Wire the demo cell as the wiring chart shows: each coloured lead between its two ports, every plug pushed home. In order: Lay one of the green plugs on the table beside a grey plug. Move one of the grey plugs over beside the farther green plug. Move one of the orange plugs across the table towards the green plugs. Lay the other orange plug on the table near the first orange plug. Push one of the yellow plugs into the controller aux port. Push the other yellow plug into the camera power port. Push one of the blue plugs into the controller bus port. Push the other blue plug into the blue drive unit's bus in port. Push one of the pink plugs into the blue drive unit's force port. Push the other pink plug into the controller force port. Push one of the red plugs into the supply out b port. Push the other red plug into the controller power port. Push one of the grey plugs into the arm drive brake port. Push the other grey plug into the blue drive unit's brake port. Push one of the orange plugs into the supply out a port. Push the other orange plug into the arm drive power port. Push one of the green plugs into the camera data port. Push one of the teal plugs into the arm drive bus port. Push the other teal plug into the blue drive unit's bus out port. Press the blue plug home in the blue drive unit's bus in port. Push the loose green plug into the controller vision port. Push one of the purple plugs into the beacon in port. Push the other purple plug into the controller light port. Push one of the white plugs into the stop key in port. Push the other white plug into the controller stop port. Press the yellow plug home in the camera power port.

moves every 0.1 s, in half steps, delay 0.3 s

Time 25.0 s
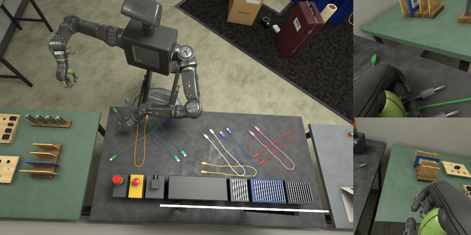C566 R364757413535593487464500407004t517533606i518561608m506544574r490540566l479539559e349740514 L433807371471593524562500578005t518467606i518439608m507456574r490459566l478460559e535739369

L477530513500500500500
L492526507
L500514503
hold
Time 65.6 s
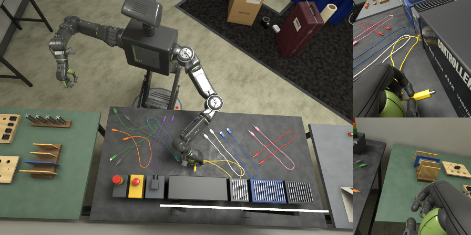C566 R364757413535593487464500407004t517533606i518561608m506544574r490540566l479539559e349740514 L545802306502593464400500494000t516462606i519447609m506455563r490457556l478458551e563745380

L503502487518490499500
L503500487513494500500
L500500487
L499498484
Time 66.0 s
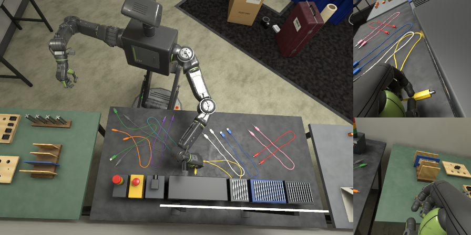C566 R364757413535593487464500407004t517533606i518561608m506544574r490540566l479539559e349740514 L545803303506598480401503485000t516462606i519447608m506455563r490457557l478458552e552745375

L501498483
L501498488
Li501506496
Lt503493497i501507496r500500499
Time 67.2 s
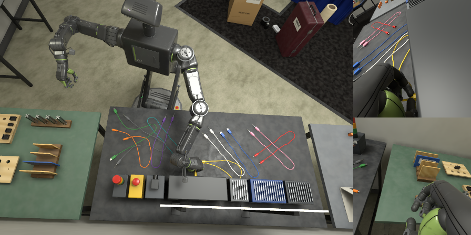C566 R364757413535593487464500407004t517533606i518561608m506544574r490540566l479539559e349740514 L545804298506598482402503482000t515462606i519447608m506455563r490457556l478458551e544745372

L496496492483502502500t502494497
hold
hold
hold
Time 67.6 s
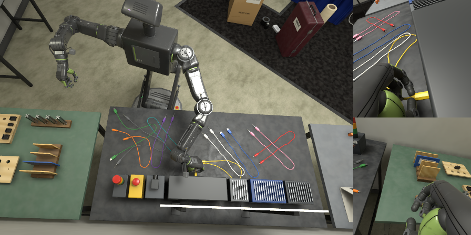C566 R364757414535593487464500407004t517533606i518561608m506544574r490540566l479539559e349740514 L545804297506594467402500481000t516461606i520446609m506455563r490457556l478458551e550746374

L498496499t503495497i501507496l500500501
L498498506t503499499i501502498m500499503r500501504
L498498509t502504500i499496499m500501509l501502505
L500496510t502505501i499493500m500501507r500502506l501502507
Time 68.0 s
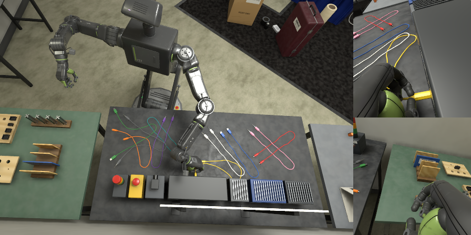C566 R364757413535593487464500407004t517533606i518561608m506544574r490540566l479539559e349740514 L545804296506593463402499482000t515462606i519446608m506455563r490457556l478458551e552745375

L501482516t501505501i499493500r500501503
L504468524t500503500m500500502r500500502l500501504
L512460527500510500500i500499500m500500502r500500502l500500502
L521462529500524500500m500500502
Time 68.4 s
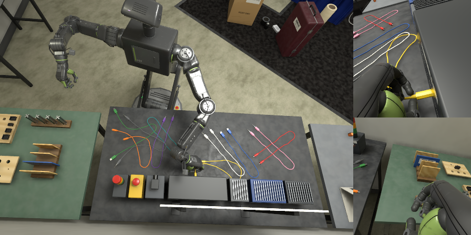C566 R364757413535593487463500407004t517533606i518561608m506544574r490540566l479539559e349740514 L544803297505593462402498483002t518466607i518441608m506456570r490459561l479460557e553745375

L537466531500540500500m500500502r500500502
L549470535500556500500m500500502r500500502
L566476539500570500500m500500502
L578482540500580500500
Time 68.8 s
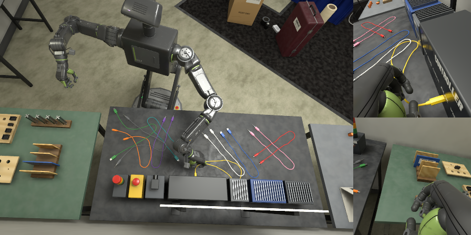C566 R364757413535593487464500407004t517533606i518561608m506544574r490540566l479539559e349740514 L547795303501592462400499495005t518467606i518438608m506456572r490459564l478461559e563742379

L586492539500588500500
L587498535498588499500
L575500528497574500500
L558500520497556500500
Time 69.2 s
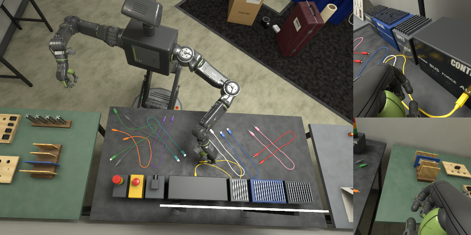C566 R364757413535593487464500407004t517533606i518561608m506544574r490540566l479539559e349740514 L560791312482593468412499547005t517468606i518439608m506457574r490459565l478461559e586736398

L549502515497548500500
L547502514500546500500
L546502513498542499500
L543502513498540499500
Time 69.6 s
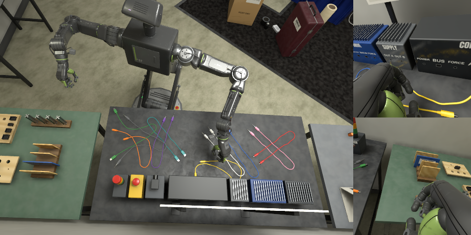C566 R365757413535593487464500407004t517533606i518561608m506544574r490540566l479539559e349740514 L574792318468593480446499584005t517468606i518439608m506457574r490459565l478461559e598728417

L540502514498538499500
L537502514498538499500
L530502511498536499500
L516498505500524500500
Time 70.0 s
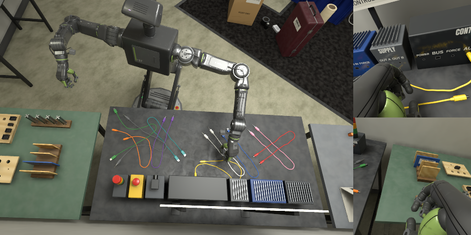C566 R365757413535593487464500407004t517533606i518561608m506544574r490540566l479539559e349740514 L584793321464593491474499597005t517468606i518439608m506457574r490459565l478461559e599726421

hold
L499498502
hold
B500499500
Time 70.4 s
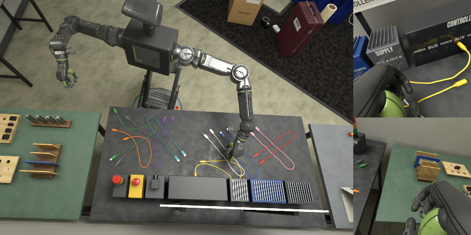C566 R365757413535593487464500407004t517533606i518561608m506544574r490540566l479539559e349740514 L590793323462593498495500600005t517468606i518439608m506457574r490459565l478461559e599727419

B503491501
B509477503
B514463504
B516455504
B517455504
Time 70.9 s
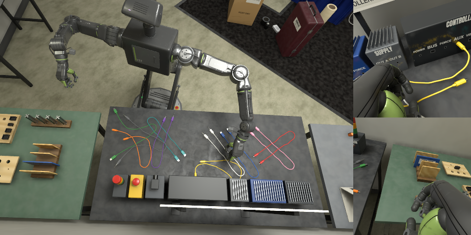C566 R364757413534593487464500407004t517533606i518561608m506544574r490540566l479539559e348740514 L589794324462593498495500600005t517468606i518439608m506457574r490459565l478461559e597728419

B514462504
B509475503
hold
L516506502499500502500
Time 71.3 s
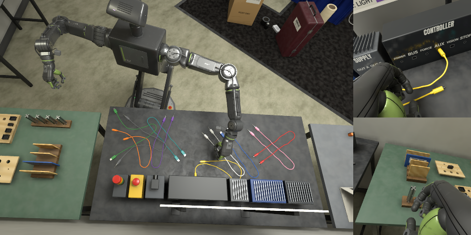C566 R344758411536593487465500406004t517533606i518561608m506544574r490540566l479539559e329740511 L570793324463593498494500600005t517468606i518439608m506457574r490459565l478461559e580727420

hold
hold
hold
hold
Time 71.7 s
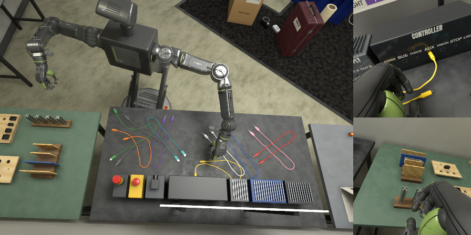C566 R339757410535593487465500406004t517533606i518561608m506544574r490540566l479539559e321740510 L565794324463593498493500600005t517468606i518439608m506457574r490459565l478461559e573728420

hold
hold
hold
L497514490
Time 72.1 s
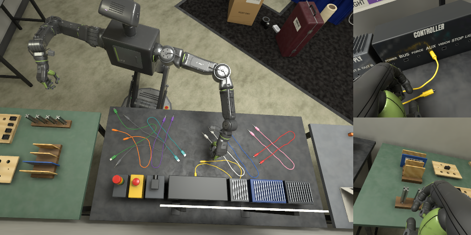C566 R339757410535593487465500406004t517533606i518561608m506544574r490540566l479539559e322740510 L565793324463593497493500600005t517468606i518439608m506457574r490459565l478461559e573727420

L490530480
L484544472
L486548469
L488552473
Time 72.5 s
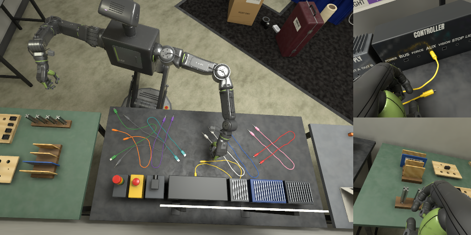C566 R339757410535593487465500406004t517533606i518561608m506544574r490540566l479539559e322740510 L566795324463593497493500600005t517468606i518439608m506457574r490459565l478461559e573728419

L490550477500500500500
L494546488
L498538496
L500530500
